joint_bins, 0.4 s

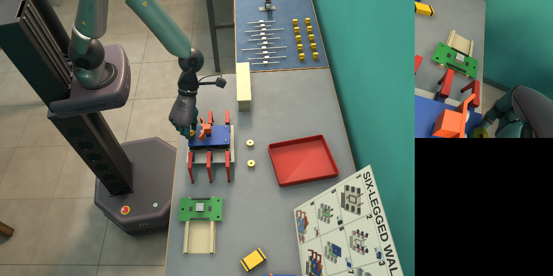R joints 9 30 -20 114 -39 46 121, 360 -272 118, -1 0 -100, -48 -88 0, 10, tips 15 29 124, 15 64 126, 7 44 67, -10 41 59, -21 40 53. Torso joints 680. Base. Camera 426 -919 972, -2 58 -81, 98 -13 -12

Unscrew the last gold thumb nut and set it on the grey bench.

127 116 125 148 92 94 116 0 128 127 128 128 128 129 128 128 128 128 128 128 128 128 128 128 128 128 128
